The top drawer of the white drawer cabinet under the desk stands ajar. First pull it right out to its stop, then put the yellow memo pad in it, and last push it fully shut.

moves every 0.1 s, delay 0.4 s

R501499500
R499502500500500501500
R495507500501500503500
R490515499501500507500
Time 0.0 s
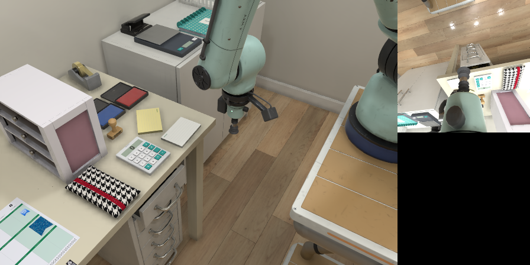C543 R519636392500600500446500416040e533501362

R485524498502500510500
R483527499502500511500
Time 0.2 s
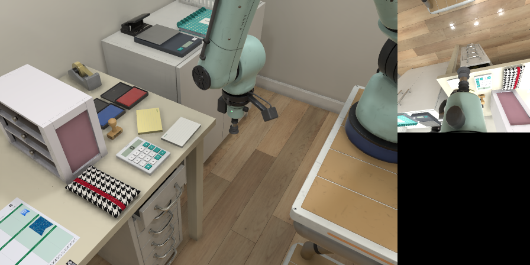C543 R518637392499600500446500416040e532501362

R484526498502500512500e486521577
R485525498502500512500
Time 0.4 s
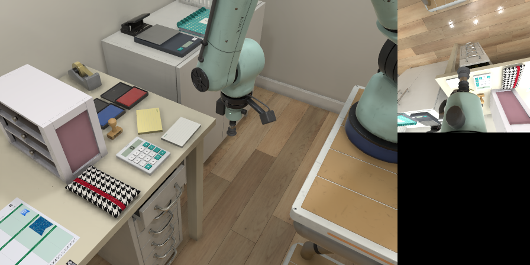C543 R516640392495600501446498416040e530502367

R484527496501499513500
R483532493502499516500
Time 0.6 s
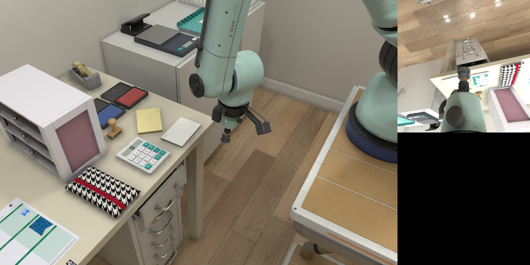C543 R512647391487599503446495416040e525506380

R484535491502500518500
R486536489503500519500
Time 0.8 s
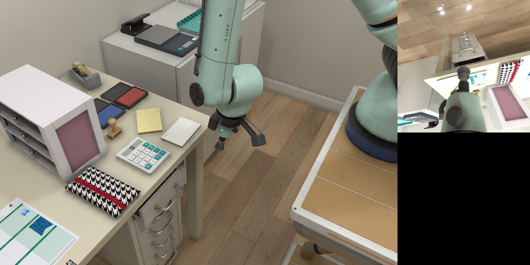C543 R509651391480598504447493416040e524509388

R490536488504500519500
R494534486505500518500
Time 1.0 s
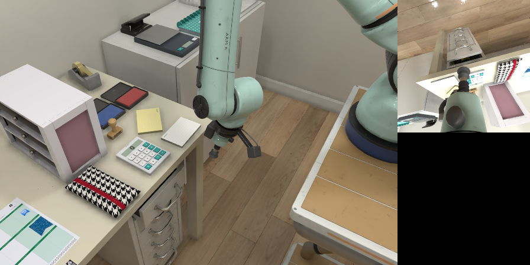C543 R505660390468594505449487415040e518523407

R497533484506500517500
R501533482507501517500e480571485
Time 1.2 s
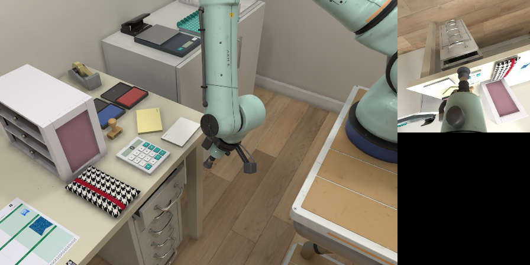C543 R502666388459591507450483415040e515529411

R504532481508501516500e484571478
R505530481509501515500
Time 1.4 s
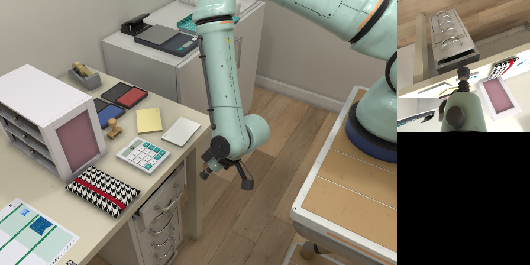C543 R500676385444582510453479414040e508551415

R503529483511502515500
R498529488512503514500
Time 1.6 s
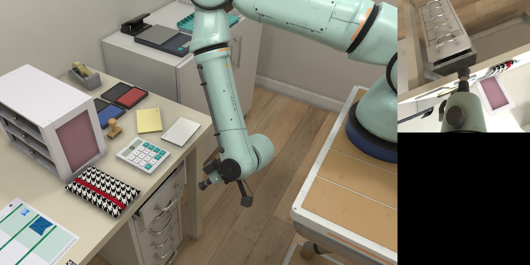C543 R499683382435574515455477414040e503566412

R491530494512504512500
R483530500513505511500
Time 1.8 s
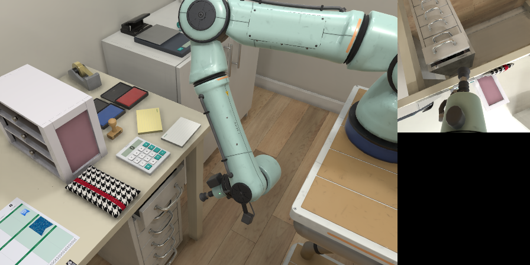C543 R500690377427565520456478413040e501581406

R476530505514505510500
R470530509513504509500
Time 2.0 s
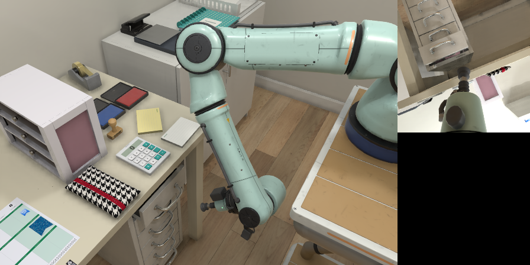C543 R500696375421555527456481412040e500593399

R466530512512504509500
R463528515511504508500
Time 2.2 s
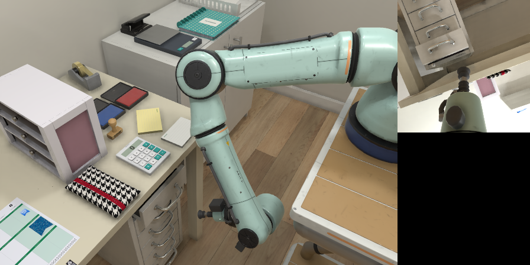C543 R497702375419548533455484412040e500598396

R463525516510504507500e512531493
R466522515508503507500
